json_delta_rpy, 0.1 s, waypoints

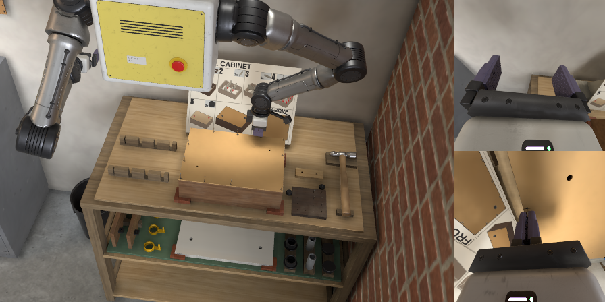R 206 -302 151, 0 -1 -100, -100 0 0, 2. L 249 342 392, 97 5 -22, 3 -100 -8, 94. Base. Camera -1106 -267 1416, 69 4 -73, 11 -99 5

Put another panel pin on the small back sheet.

{"right": {"position": {"x": -2.4, "y": -0.8, "z": -7.4}, "rotation": {"roll": 0.2, "pitch": -0.2, "yaw": -0.1}, "grip": 0.00}, "left": {"position": {"x": -0.3, "y": 0.6, "z": 0.0}, "rotation": {"roll": -0.1, "pitch": 0.3, "yaw": -0.2}}, "base": {"forward": 0.0, "left": 0.1, "turn_left": 0.0}}
